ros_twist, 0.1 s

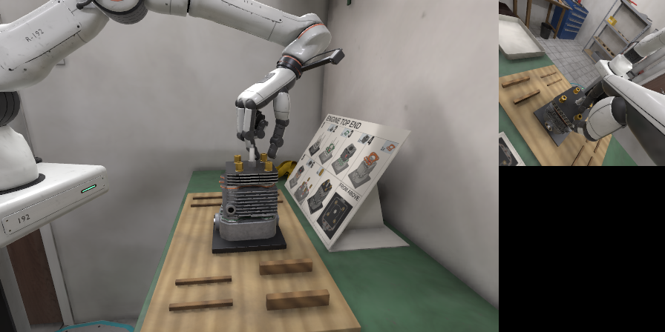R 609 186 1007, 0 0 -100, -79 -61 0, 8, tips 22 45 177, 22 88 178, 9 62 106, -14 57 93, -31 56 84. Base. Camera 686 -410 1144, -18 94 -28, 98 18 -1

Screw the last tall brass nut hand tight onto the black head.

twist: {linear: {x: 0.000, y: 0.000, z: 0.000}, angular: {x: 0.00, y: 0.01, z: -0.23}}
gripper: {position: 0.002}
thumb: {thumb_x: 0.000, thumb_y: 0.000, thumb_z: 0.000}
index: {index_x: 0.000, index_y: 0.000, index_z: 0.000}
middle: {middle_x: 0.000, middle_y: 0.000, middle_z: 0.000}
ring: {ring_x: 0.000, ring_y: 0.000, ring_z: 0.000}
little: {little_x: 0.000, little_y: 0.000, little_z: 0.000}
cmd_vel: {linear: {x: 0.000, y: 0.000}, angular: {z: 0.00}}
